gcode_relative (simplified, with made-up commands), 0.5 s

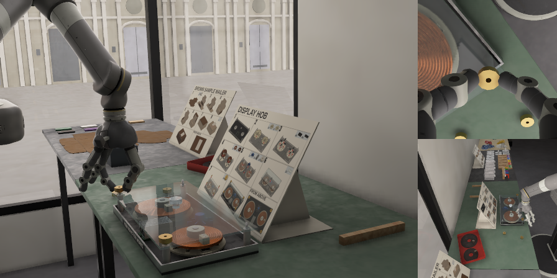R 401 9 935, 0 1 -100, -66 75 1, 21, tips 0 -22 175, 30 95 176, 0 23 178, -30 106 172. Base. Camera -4 -1200 1292, 49 85 -19, 86 -50 -4

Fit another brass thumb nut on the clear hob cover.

G91 G1 X0.0 Y0.0 Z0.0 A0.0 B0.0 C8.9 S25.2
M100 (thumb) 0.0 -11.8 2.8
M100 (middle) 0.0 15.5 4.6
